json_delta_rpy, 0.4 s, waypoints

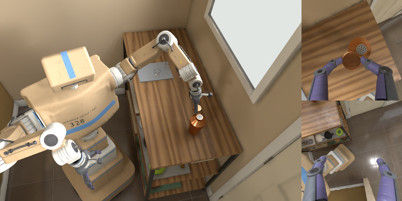R 385 -127 1216, 11 28 -95, 70 -71 -13, 126, tips 0 -74 146, 0 74 147. L 401 534 1093, 22 17 -96, 62 -78 0, 40, tips 0 28 145, 0 -28 146. Base. Camera 748 -218 2182, -41 42 -81, 65 76 7

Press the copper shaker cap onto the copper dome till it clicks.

{"right": {"position": {"x": -0.2, "y": 0.1, "z": 0.1}, "rotation": {"roll": 0.0, "pitch": -0.1, "yaw": 0.0}}, "left": {"position": {"x": 0.1, "y": -0.1, "z": 0.0}, "grip": 0.20, "thumb": {"thumb_x": 0.0, "thumb_y": -24.6, "thumb_z": -8.8}, "index": {"index_x": 0.0, "index_y": 36.0, "index_z": -15.0}}, "base": {"forward": 0.1, "left": 0.0, "turn_left": 0.0}}
